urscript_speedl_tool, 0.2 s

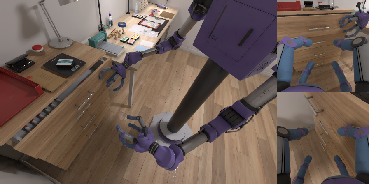R -162 722 666, -63 56 -53, -16 57 80, 117, tips 0 -68 178, 69 0 179, 0 68 179, -69 0 179. L -7 671 299, -75 21 63, 34 -69 64, 90, tips 0 55 179, 54 0 179, 0 -54 179, -54 0 179. Camera 1493, 8 77 64, 100 -10 0

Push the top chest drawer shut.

speedl(in_tool([0.034, 0.020, 0.014, 0.02, -0.01, -0.01]), a=5) # right
rq_move(102) # right
set_thumb([0.000, 0.000, 0.000]) # right
set_index([0.000, 0.000, 0.000]) # right
set_middle([0.000, 0.000, 0.000]) # right
set_ring([0.000, 0.000, 0.000]) # right
speedl(in_tool([0.000, 0.000, 0.000, 0.00, 0.00, 0.00]), a=5) # left
rq_move(138) # left
set_thumb([0.000, 0.000, 0.000]) # left
set_index([0.000, 0.000, 0.000]) # left
set_middle([0.000, 0.000, 0.000]) # left
set_ring([0.000, 0.000, 0.000]) # left
